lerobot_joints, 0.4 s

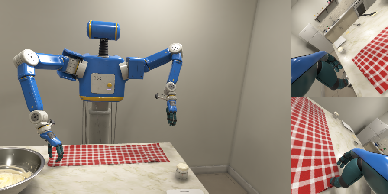R joints 91 62 -137 96 67 7 31, 550 -258 37, 0 0 -100, 71 71 0, 45, tips 15 17 124, 21 77 125, 4 77 125. L joints 4 121 -40 134 26 -21 91, 415 401 173, 5 0 -100, -100 0 -5, 35, tips 15 -22 124, 21 -72 125, 4 -72 125. Torso joints 764. Base. Camera 1777 -112 672, -94 24 -23, 22 97 8
{"right_j1.pos": 90.5, "right_j2.pos": 62.3, "right_j3.pos": -136.8, "right_j4.pos": 96.5, "right_j5.pos": 66.8, "right_j6.pos": 6.9, "right_j7.pos": 30.9, "right_grip.pos": 46, "right_thumb_x.pos": 14.9, "right_thumb_y.pos": 17.2, "right_thumb_z.pos": 124.4, "right_index_x.pos": 21.3, "right_index_y.pos": 76.8, "right_index_z.pos": 125.4, "right_middle_x.pos": 4.2, "right_middle_y.pos": 76.7, "right_middle_z.pos": 125.4, "left_j1.pos": 4.2, "left_j2.pos": 121.4, "left_j3.pos": -39.7, "left_j4.pos": 134.0, "left_j5.pos": 25.6, "left_j6.pos": -21.5, "left_j7.pos": 90.6, "left_grip.pos": 37, "left_thumb_x.pos": 14.9, "left_thumb_y.pos": -21.6, "left_thumb_z.pos": 124.4, "left_index_x.pos": 20.6, "left_index_y.pos": -71.7, "left_index_z.pos": 125.1, "left_middle_x.pos": 4.3, "left_middle_y.pos": -71.9, "left_middle_z.pos": 125.1, "t1.pos": 764.1, "forward.pos": 0.0, "left.pos": 0.0, "turn_left.pos": 0.0}

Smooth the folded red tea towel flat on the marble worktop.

{"right_j1.pos": 85.1, "right_j2.pos": 63.8, "right_j3.pos": -131.1, "right_j4.pos": 96.2, "right_j5.pos": 67.1, "right_j6.pos": 4.4, "right_j7.pos": 27.0, "right_grip.pos": 46, "right_thumb_x.pos": 15.1, "right_thumb_y.pos": 17.8, "right_thumb_z.pos": 124.5, "right_index_x.pos": 21.3, "right_index_y.pos": 76.0, "right_index_z.pos": 125.4, "right_middle_x.pos": 4.2, "right_middle_y.pos": 76.5, "right_middle_z.pos": 125.4, "left_j1.pos": 4.2, "left_j2.pos": 121.4, "left_j3.pos": -39.7, "left_j4.pos": 134.0, "left_j5.pos": 25.6, "left_j6.pos": -21.4, "left_j7.pos": 90.6, "left_grip.pos": 37, "left_thumb_x.pos": 14.8, "left_thumb_y.pos": -21.8, "left_thumb_z.pos": 124.4, "left_index_x.pos": 20.6, "left_index_y.pos": -71.6, "left_index_z.pos": 125.1, "left_middle_x.pos": 3.5, "left_middle_y.pos": -72.6, "left_middle_z.pos": 125.3, "t1.pos": 764.1, "forward.pos": 0.1, "left.pos": -0.2, "turn_left.pos": 0.0}
